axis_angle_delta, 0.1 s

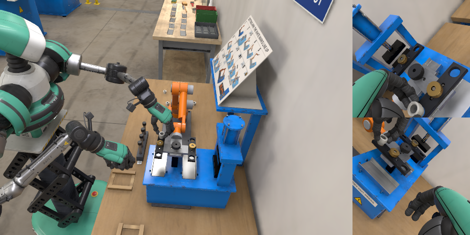R 434 -243 313, 1 1 -100, 98 20 1, 37, tips 15 21 124, 24 73 125, 7 73 126, -10 40 66, -21 39 60. L 567 -58 312, 0 0 -100, -96 29 0, 17, tips 15 -32 124, 23 -64 125, 6 -63 125, -10 -43 56, -22 -41 51. Base. Camera 627 -772 1005, 0 77 -64, 100 6 6

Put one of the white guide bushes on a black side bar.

right position: 0.0 0.0 0.0; thumb: 0.0 -0.1 0.0; index: 0.0 0.0 0.0; middle: 0.0 0.1 0.0; ring: 0.0 0.0 0.0; little: 0.0 0.1 0.0
left position: 0.0 0.0 -0.8; rotation: 0.73 0.22 0.65 0.1; gripper: 0.2; thumb: 0.2 -1.7 -0.6; index: -0.1 1.0 -0.3; middle: 0.0 0.8 -0.3; ring: 0.0 0.0 0.0; little: 0.0 0.0 0.0
base: 0.0 0.0 0.0
